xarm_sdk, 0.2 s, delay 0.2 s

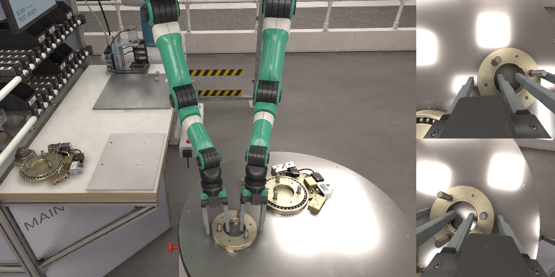R 464 -56 17, 38 8 -92, 1 -100 -8, 54. L 465 55 18, 36 -9 -93, -1 -100 9, 54. Base. Camera 1162 -115 907, -80 4 -59, 7 100 -2
right.set_servo_cartesian([463.7, -55.8, 16.9, -175.1, -22.1, -1.5])
right.set_gripper_position(570)
left.set_servo_cartesian([464.9, 55.2, 17.5, 174.2, -21.2, 1.7])
left.set_gripper_position(579)
base.move(0.0, 0.0, 0.0)

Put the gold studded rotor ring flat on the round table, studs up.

right.set_servo_cartesian([463.2, -56.0, 23.0, -175.0, -22.0, -1.7])
left.set_servo_cartesian([463.0, 55.2, 22.6, 173.8, -21.1, 2.0])
base.move(-0.1, -0.1, 0.0)
